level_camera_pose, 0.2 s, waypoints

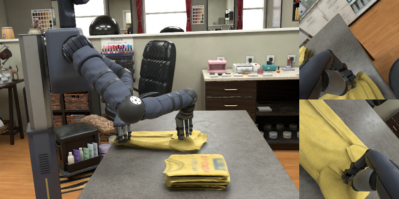R 120 490 1352, 1 100 -7, -11 7 99, 0, tips 14 44 124, 23 47 125, 5 51 126, -13 47 122, -27 49 109. L -154 496 1357, 0 100 -3, 14 3 99, 0, tips 14 -35 125, 20 -50 125, 4 -50 126, -12 -47 122, -28 -49 110. Base. Camera 543, -1 23 97, 100 4 0
R530623588501600493489507599000t500500500i500500500m500500500r500500500l500500500 L461624589500600497514503599000t500500500i500500500m500500500r500500500l500500500 B500500500

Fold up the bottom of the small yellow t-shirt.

R530621589500600492489508599000t503522491i497490495m500492496l499500500 L461623590499600495514505599000t503474490i500513494m500506497r500499500
